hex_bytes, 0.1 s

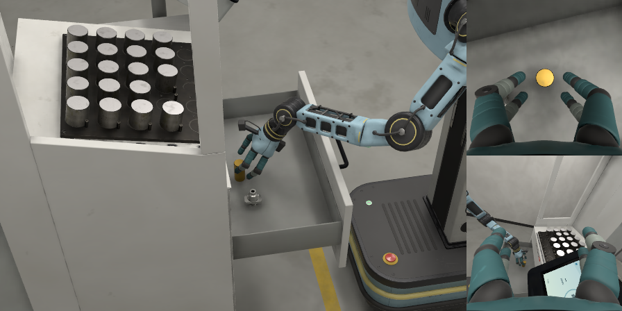R -3 868 1840, -10 7 -99, -94 -33 7, 112, tips 19 -66 131, 19 66 131, -19 66 131, -19 -66 131. L -10 1421 1438, -52 85 6, 12 0 99, 56, tips 18 36 131, 19 -36 131, -19 -36 131, -19 36 131. Camera 1484, -2 70 72, 100 3 0

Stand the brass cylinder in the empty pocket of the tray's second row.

8008008008008008000008008008008008008008008008008008008007E680083A8008008007F0800800800800800800800800800800800800
